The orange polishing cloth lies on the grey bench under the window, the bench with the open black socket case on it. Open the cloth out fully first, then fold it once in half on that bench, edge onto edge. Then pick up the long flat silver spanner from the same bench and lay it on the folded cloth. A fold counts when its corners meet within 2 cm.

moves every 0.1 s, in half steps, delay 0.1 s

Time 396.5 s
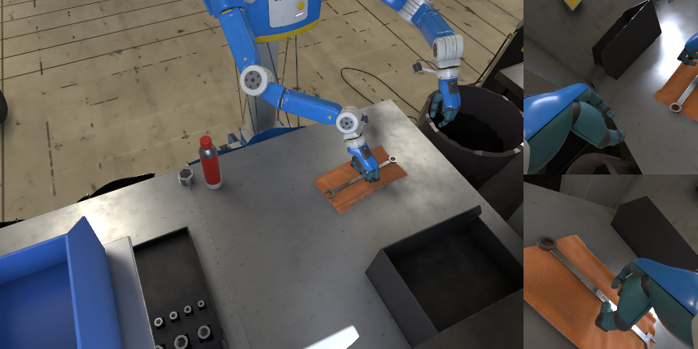C555 R584747427500600500557500418019t517523606i517570608m507543573e494693485 L642712458499600499470500595017t515476624i515431625m507457574e638676564

R494400508
R493394510
R493398512
R493412512
R493436510
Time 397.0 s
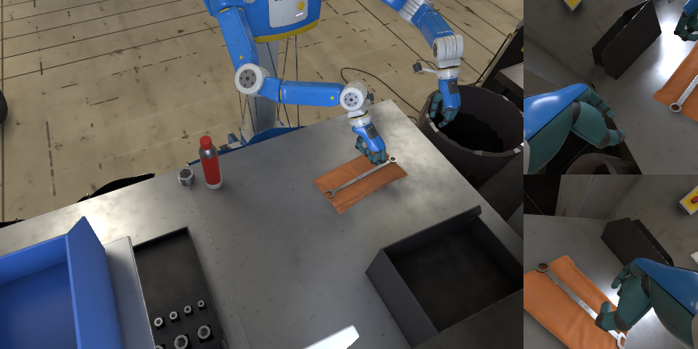C555 R583724429500600500557499418019t517523606i517570608m507544574e491688480 L642712458499600499470500595017t515476624i515431625m507457574e638676564

R492460508
R496480506
hold
hold
hold
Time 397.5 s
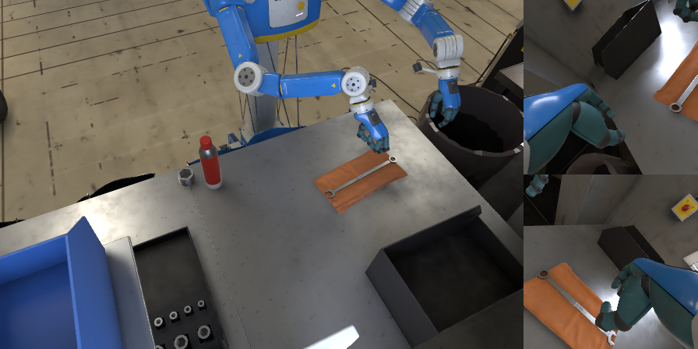C555 R582714431500600500557500418019t517523606i517570608m507544574e491686478 L642712458499600499470500595017t515476624i515431625m507457574e638676564

hold
R496496500
R494496500
hold
R496498500
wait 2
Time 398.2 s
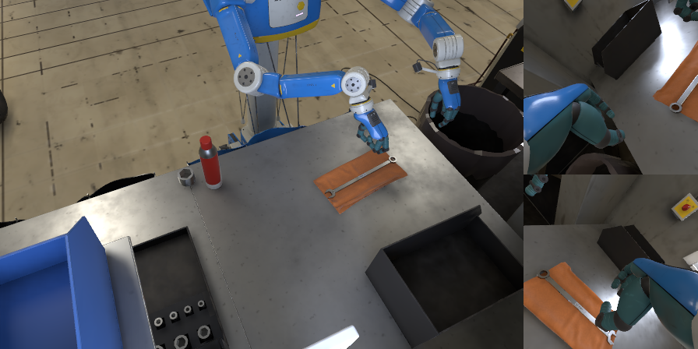C555 R582714431500600500557500418019t517523606i517570608m507544574e491686478 L642712458499600499470500595017t515476624i515431625m507457574e638676565

hold
hold
hold
hold
hold
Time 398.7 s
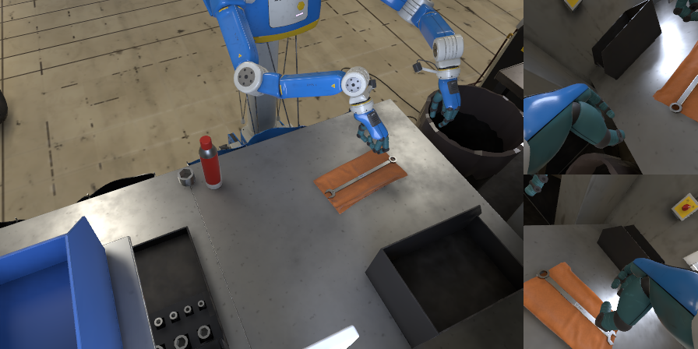C555 R582714431500600500557500418019t517523606i517570608m507544574e491686478 L642712458499600499470500595017t515476624i515431625m507457574e638676565

done
